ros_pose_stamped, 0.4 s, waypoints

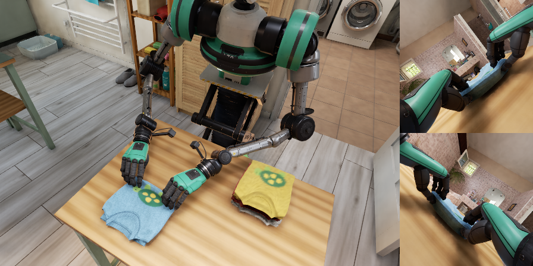R 573 -100 32, 59 25 -77, 71 30 64, 4, tips 16 39 123, 21 58 126, 3 58 125, -13 53 122, -27 54 110. L 582 23 33, 58 -25 -77, -71 30 -64, 3, tips 15 -39 123, 21 -58 125, 4 -57 125, -12 -53 122, -28 -53 110. Base. Camera 922 263 745, -65 -29 -70, -46 89 6
right_pose: {position: {x: 0.5734, y: -0.0997, z: 0.0319}, orientation: {x: 0.519, y: 0.784, z: 0.284, w: 0.188}}
right_gripper: {position: 0.0038}
right_thumb: {thumb_x: 0.0157, thumb_y: 0.0387, thumb_z: 0.1234}
right_index: {index_x: 0.0212, index_y: 0.0576, index_z: 0.1259}
right_middle: {middle_x: 0.0033, middle_y: 0.0576, middle_z: 0.1251}
right_ring: {ring_x: -0.0132, ring_y: 0.0529, ring_z: 0.1224}
right_little: {little_x: -0.0274, little_y: 0.0538, little_z: 0.1096}
left_pose: {position: {x: 0.5824, y: 0.0231, z: 0.0328}, orientation: {x: -0.518, y: 0.786, z: -0.282, w: 0.186}}
left_gripper: {position: 0.0035}
left_thumb: {thumb_x: 0.0154, thumb_y: -0.0390, thumb_z: 0.1232}
left_index: {index_x: 0.0206, index_y: -0.0580, index_z: 0.1255}
left_middle: {middle_x: 0.0036, middle_y: -0.0570, middle_z: 0.1250}
left_ring: {ring_x: -0.0125, ring_y: -0.0529, ring_z: 0.1223}
left_little: {little_x: -0.0276, little_y: -0.0535, little_z: 0.1095}
base: {forward: 0.0000, left: 0.0000, turn_left: 0.000}

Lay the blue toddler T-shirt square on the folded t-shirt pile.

right_pose: {position: {x: 0.5864, y: -0.0975, z: 0.0677}, orientation: {x: 0.515, y: 0.786, z: 0.285, w: 0.187}}
right_gripper: {position: 0.0000}
right_thumb: {thumb_x: 0.0177, thumb_y: 0.0617, thumb_z: 0.1134}
right_index: {index_x: 0.0201, index_y: 0.0428, index_z: 0.1204}
right_middle: {middle_x: 0.0039, middle_y: 0.0503, middle_z: 0.1219}
right_ring: {ring_x: -0.0129, ring_y: 0.0515, ring_z: 0.1219}
right_little: {little_x: -0.0270, little_y: 0.0535, little_z: 0.1095}
left_pose: {position: {x: 0.5941, y: 0.0237, z: 0.0699}, orientation: {x: -0.522, y: 0.784, z: -0.281, w: 0.187}}
left_gripper: {position: 0.0000}
left_thumb: {thumb_x: 0.0175, thumb_y: -0.0607, thumb_z: 0.1141}
left_index: {index_x: 0.0196, index_y: -0.0420, index_z: 0.1195}
left_middle: {middle_x: 0.0046, middle_y: -0.0490, middle_z: 0.1220}
left_ring: {ring_x: -0.0123, ring_y: -0.0513, ring_z: 0.1217}
left_little: {little_x: -0.0276, little_y: -0.0525, little_z: 0.1095}
base: {forward: 0.0000, left: 0.0001, turn_left: 0.000}
